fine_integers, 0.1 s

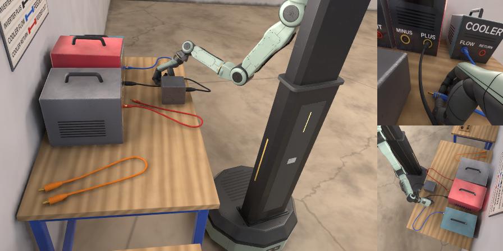R 491 428 798, -35 20 -91, 50 87 0, 3, tips 23 39 128, 25 69 131, 8 52 83, -14 49 73. Base. Camera -962 941 1725, 71 -34 -61, -37 -92 8
49111,42823,79786,-7028,-26390,-1479,293,2265,3867,12840,2476,6927,13091,796,5213,8296,-1355,4919,7342,0,0,0

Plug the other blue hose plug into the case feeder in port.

49200,43100,80073,-7029,-26390,-1485,0,2265,4367,12640,2476,6428,12791,796,5313,8095,-1355,5020,7142,-7,0,1
